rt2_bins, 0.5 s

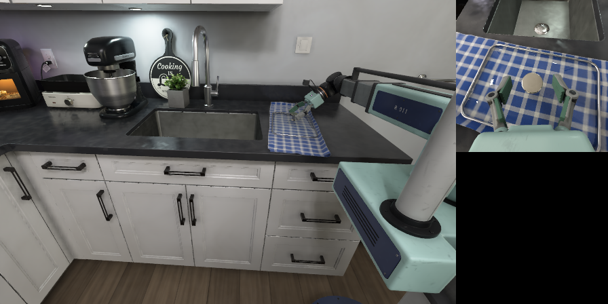R 652 229 966, -12 76 -64, 99 15 0, 75. Base. Camera -346 486 1314, 87 5 -50, 7 -100 1

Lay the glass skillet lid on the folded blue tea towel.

0 135 91 188 128 128 128 55 128 128 128
